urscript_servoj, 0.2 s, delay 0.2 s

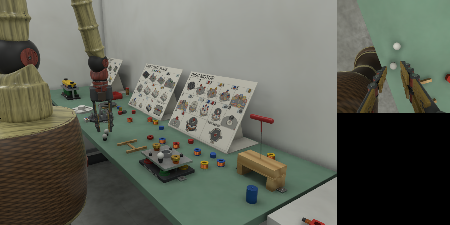R joints -36 0 49 116 -1 15 134, 312 204 64, 1 0 -100, 99 -13 1, 36. Torso joints 260. Base. Camera 98 -934 449, 40 87 -28, 91 -42 -1
servoj([-0.6286, -0.0024, 0.8513, 2.0267, -0.0144, 0.2579, 2.3411])
rq_move(185)
set_torso([0.260])
set_base([0.000, 0.000, 0.0000])

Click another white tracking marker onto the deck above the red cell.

servoj([-0.6283, 0.0506, 0.8950, 1.9952, -0.0143, 0.1904, 2.3409])
